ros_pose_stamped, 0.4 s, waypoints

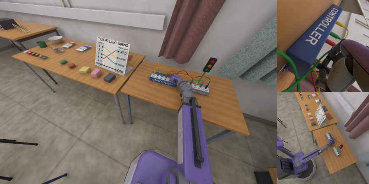R 762 143 70, 96 -13 -26, 12 99 -3, 0, tips 17 36 104, 19 58 104, 7 33 77, -8 29 70, -17 31 63. Base. Head 23 49. Camera 28 202 610, 61 26 -75, 39 -92 0
pose: {position: {x: 0.7618, y: 0.1429, z: 0.0699}, orientation: {x: 0.041, y: 0.792, z: -0.048, w: 0.608}}
gripper: {position: 0.0000}
thumb: {thumb_x: 0.0172, thumb_y: 0.0362, thumb_z: 0.1041}
index: {index_x: 0.0189, index_y: 0.0581, index_z: 0.1038}
middle: {middle_x: 0.0067, middle_y: 0.0334, middle_z: 0.0774}
ring: {ring_x: -0.0079, ring_y: 0.0294, ring_z: 0.0704}
little: {little_x: -0.0172, little_y: 0.0312, little_z: 0.0626}
base: {forward: 0.0000, left: 0.0000, turn_left: 0.000}
head: {pan: 0.401, tilt: 0.849}

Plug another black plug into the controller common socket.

pose: {position: {x: 0.7601, y: 0.1428, z: 0.0679}, orientation: {x: 0.040, y: 0.791, z: -0.048, w: 0.608}}
thumb: {thumb_x: 0.0176, thumb_y: 0.0390, thumb_z: 0.1021}
index: {index_x: 0.0195, index_y: 0.0542, index_z: 0.1020}
middle: {middle_x: 0.0066, middle_y: 0.0335, middle_z: 0.0777}
ring: {ring_x: -0.0081, ring_y: 0.0295, ring_z: 0.0697}
little: {little_x: -0.0169, little_y: 0.0313, little_z: 0.0638}
base: {forward: -0.0001, left: 0.0001, turn_left: 0.000}
head: {pan: 0.399, tilt: 0.849}
